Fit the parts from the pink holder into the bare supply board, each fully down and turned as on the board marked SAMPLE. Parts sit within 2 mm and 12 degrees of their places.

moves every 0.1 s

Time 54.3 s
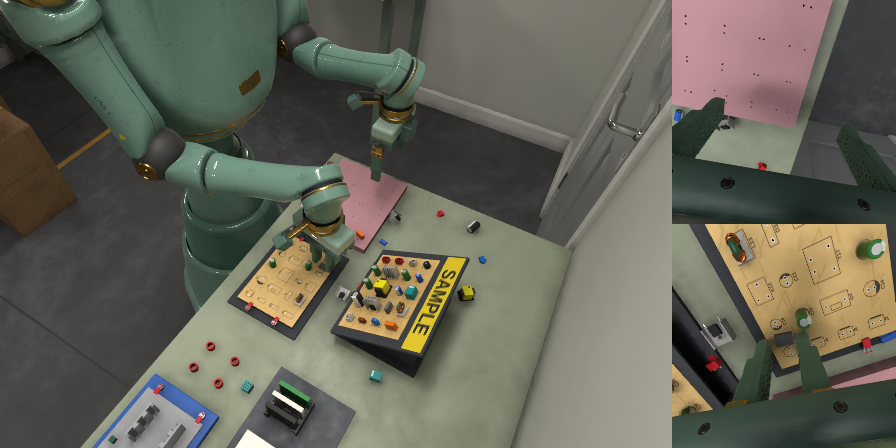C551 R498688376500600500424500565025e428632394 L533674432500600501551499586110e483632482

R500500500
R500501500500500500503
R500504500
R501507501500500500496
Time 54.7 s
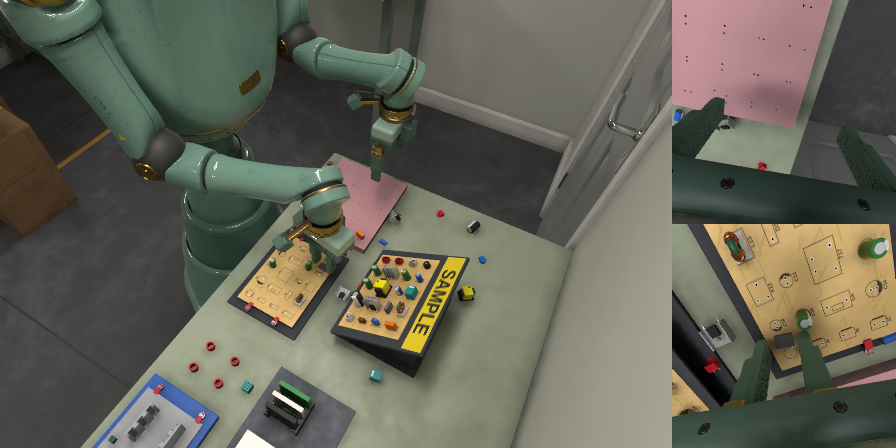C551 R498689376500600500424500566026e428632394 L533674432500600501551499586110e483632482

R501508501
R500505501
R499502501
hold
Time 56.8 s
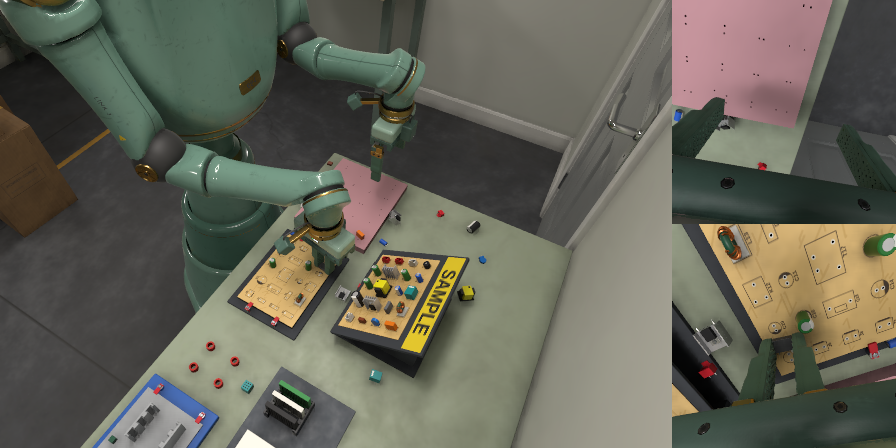C551 R498690376500600500424500565018e429632393 L533674432500600501551499586110e483632482

R497477499
R486483494500505500500
R475495488500510501500
R469501485499511501500
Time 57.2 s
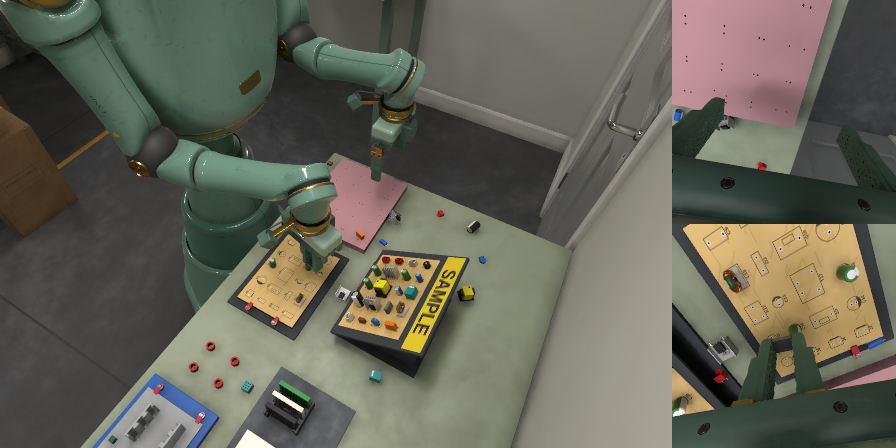C551 R491685373500600500431500572018e425633397 L533674432500600501551499586110e483632482

R468501484499511501500
R468500485499512501500
R471502487499511501500
R482509492500507501500
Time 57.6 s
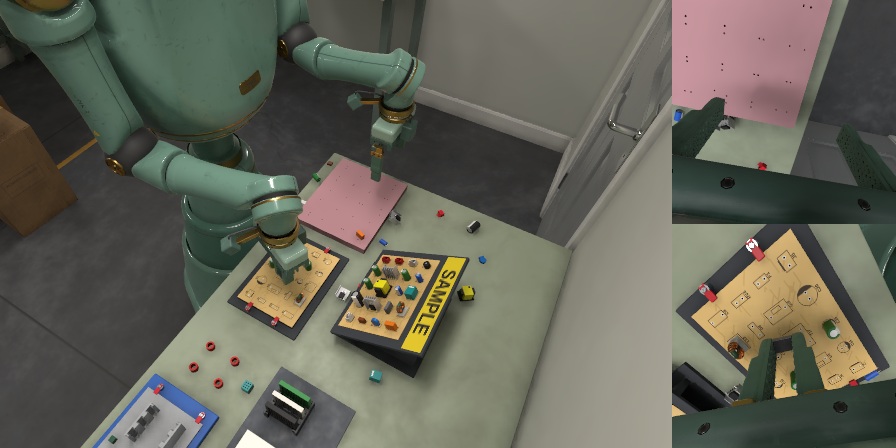C551 R478686367499600499444500583018e415634399 L533674432500600501551499586110e483632482

R494516497
R500512499
hold
hold
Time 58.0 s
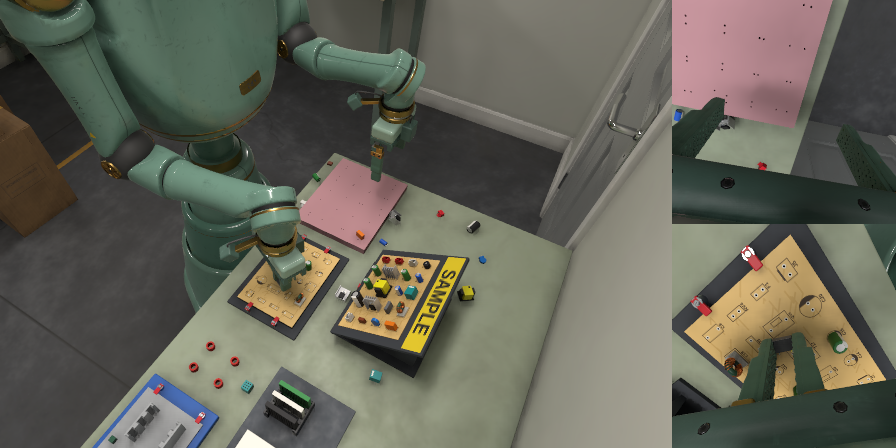C551 R478690366498600500444499583018e414635397 L533674432500600501551499586110e483632482

hold
hold
R499501500500500499500
R499502500
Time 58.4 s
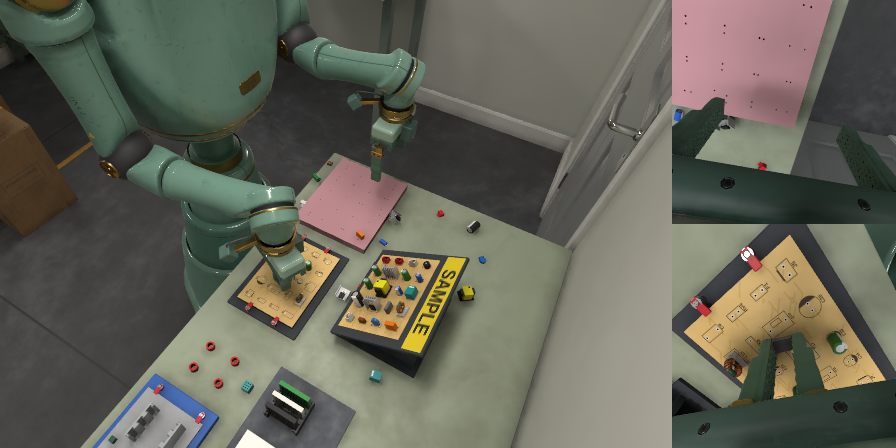C551 R477690366499600500444500583018e413635397 L533674432500600501551499586110e483632482

R500503500
hold
R500501500
hold
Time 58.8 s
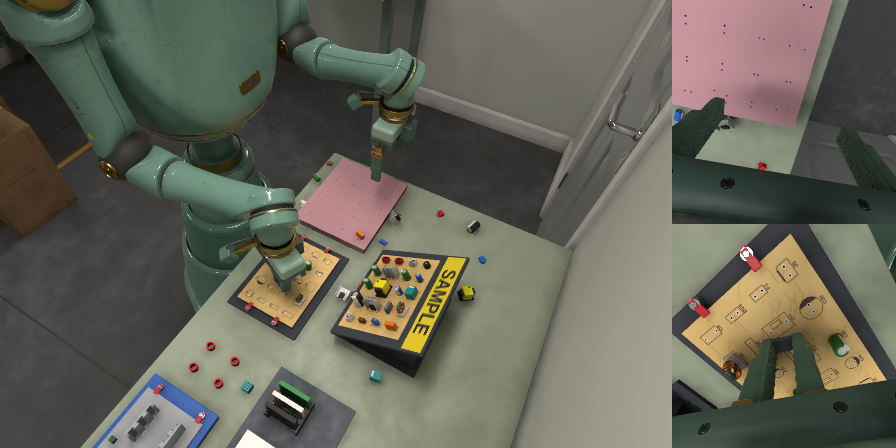C551 R478691366499600500444500583018e413635396 L533674432500600501551499586110e483632482

hold
hold
R500500500500500500506
hold
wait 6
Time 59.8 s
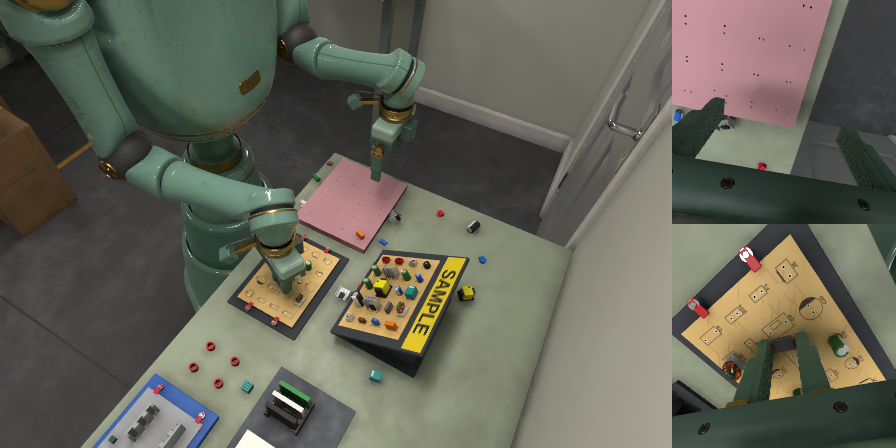C551 R478691366499600500444500583024e413635396 L533674432500600501551499586110e483632482

R500498501
R500497501500500499500
R500497500504500494500
R499497500507500490500
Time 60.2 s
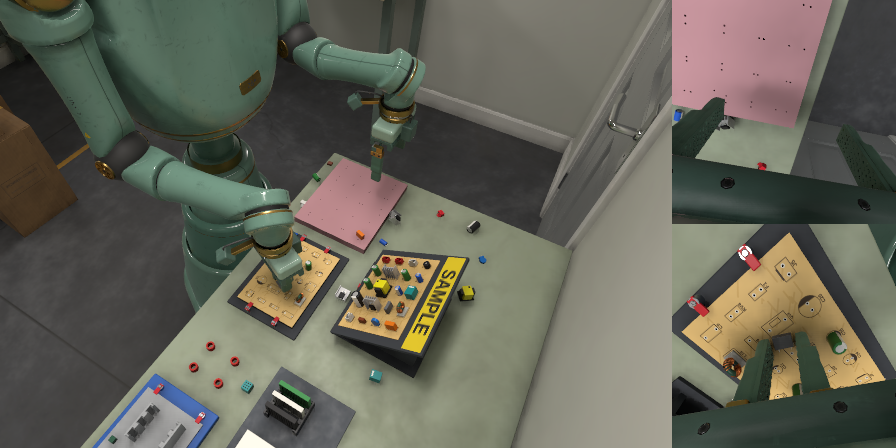C551 R478690366505600503444500583024e411635396 L533674432500600501551499586110e483632482

R499498500509500487500
R500499499509500487500
R500499499509500487500
R500498499509500486500
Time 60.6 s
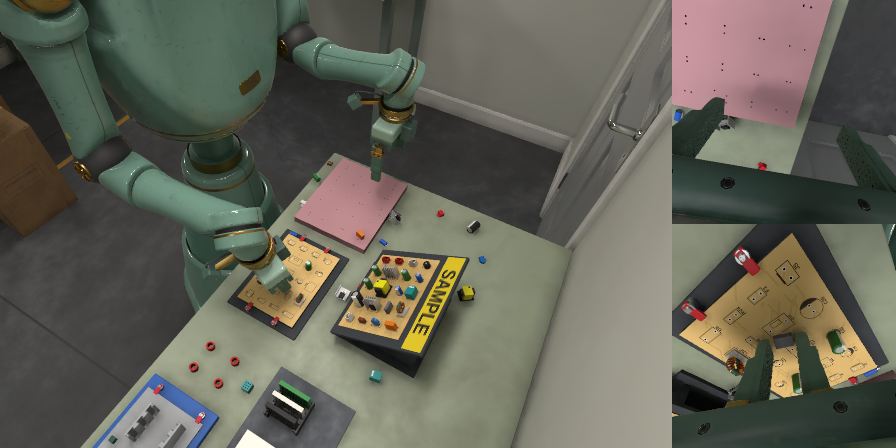C551 R478689366524596516444500583024e404635394 L533674432500600501551499586110e483632482

R499498500509500486500
R499498500509500487500
R499499500509500487500
R499499499509500487500
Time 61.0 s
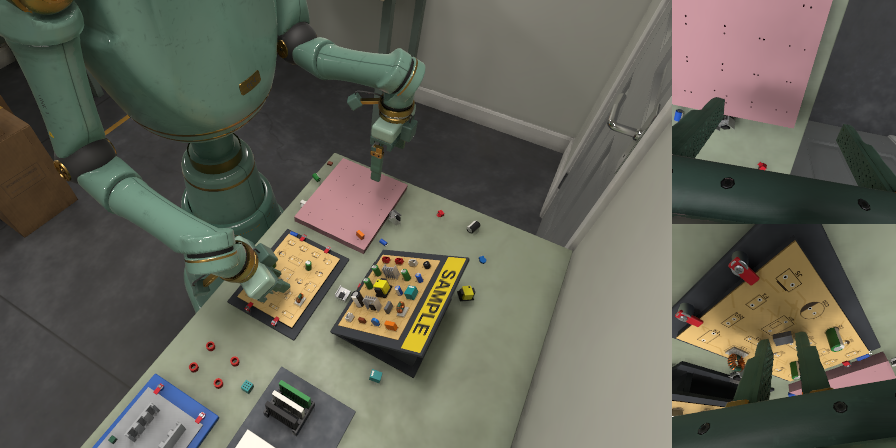C551 R477689366543586529444500583024e397634393 L533674432500600501551499586110e483632482

R499499500509500487500
R499498500509500487500
R499498499509500487500e497500500
R499498499509500487500
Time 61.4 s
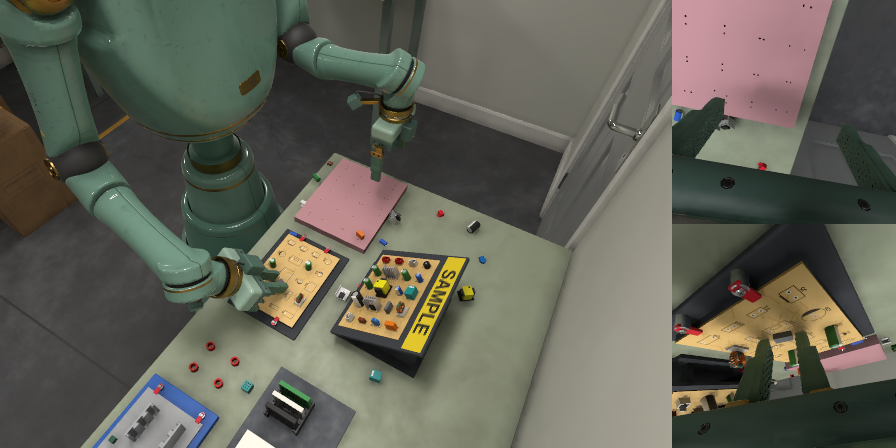C551 R477688366558571540444500583024e394633392 L533674432500600501551499586110e483632482

R500498500508500488500
R500499500507500490500
R500499500505500493500
R500499500503500496500
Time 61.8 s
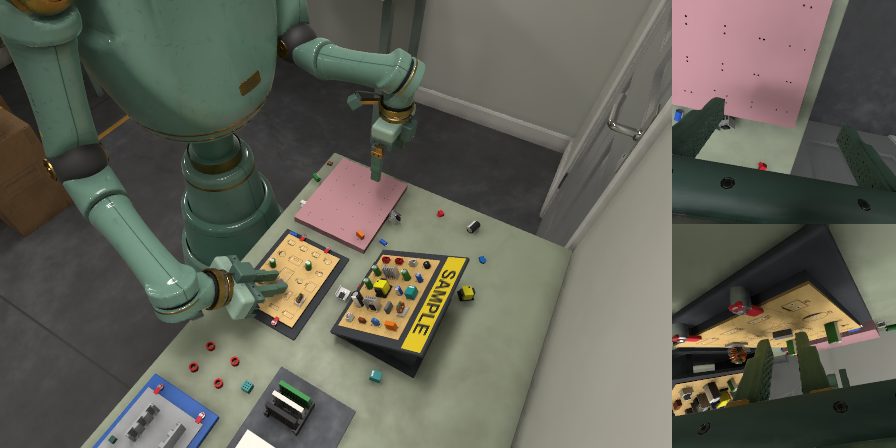C551 R477688365567559545444500583024e394633391 L533674432500600501551499586110e483632482

R500499500502500498500
hold
R500500500
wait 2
R500501501
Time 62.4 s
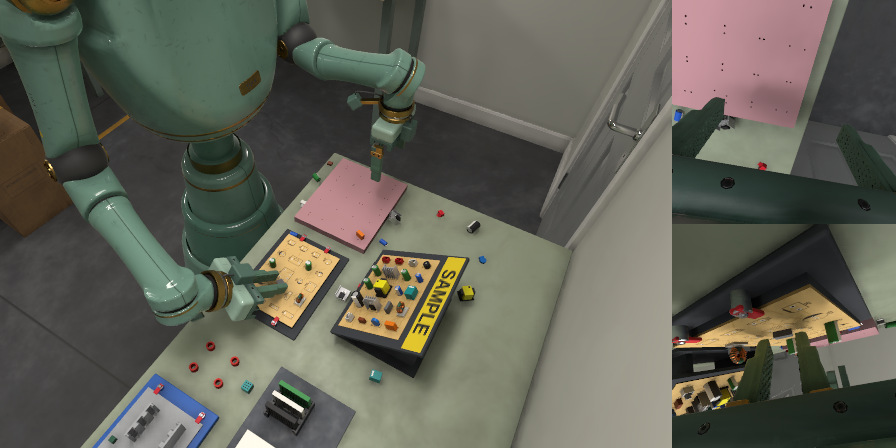C551 R477688365568557546444499583024e394633391 L533674432500600501551499586110e483632482

hold
R501501501
R501502501
R500502501
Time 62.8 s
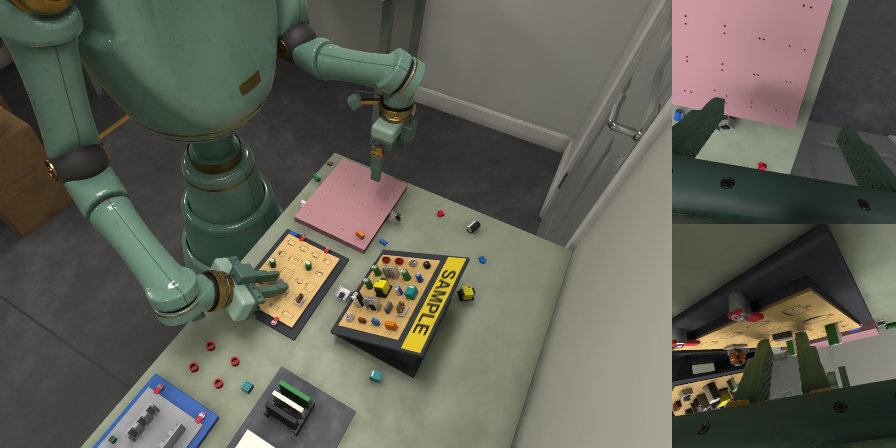C551 R477688366568557546444499583024e395633391 L533674432500600501551499586110e483632482

hold
R500501501
hold
R500500500
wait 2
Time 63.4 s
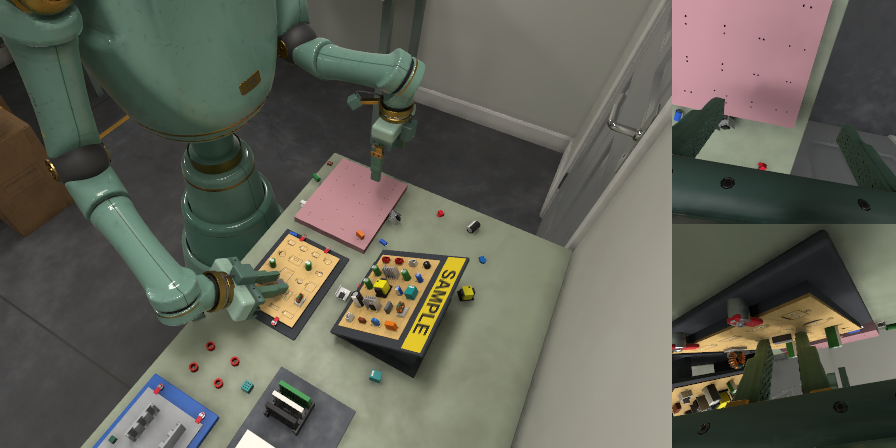C551 R477689366568557546444499583023e395633391 L533674432500600501551499586110e483632482

R500500500500500500497
hold
R500500500499500500497
hold
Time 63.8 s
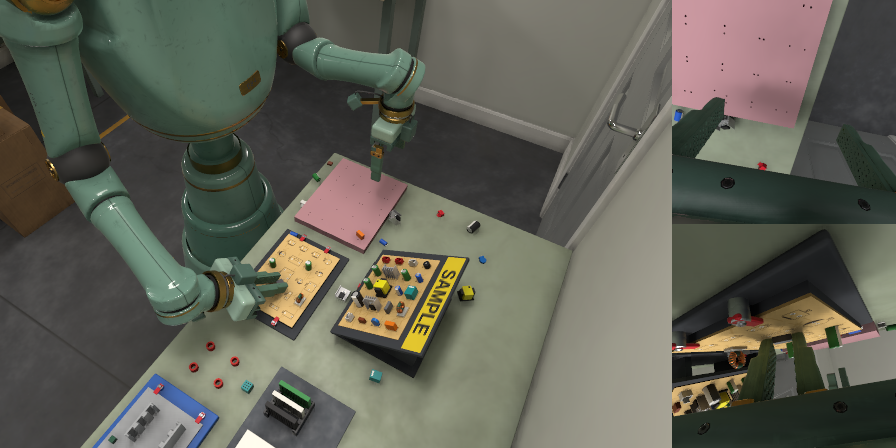C551 R477689366568558546444500583018e395633391 L533674432500600501551499586110e483632482

R500500500500500500497
hold
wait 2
R500488500
R500478500499499500500
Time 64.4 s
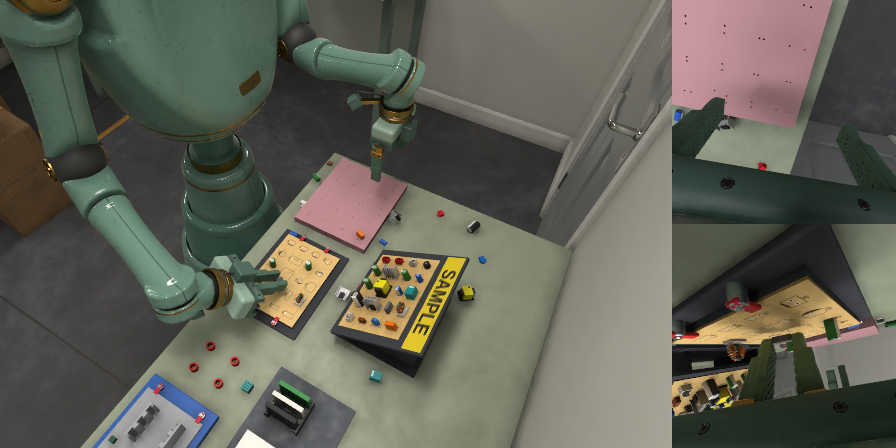C551 R477685366568558546444500583018e394633391 L533674432500600501551499586110e483632482

R500484499494495499500
R501494499490491499500
R502498499488490499500e504500498
R501500499487489500500
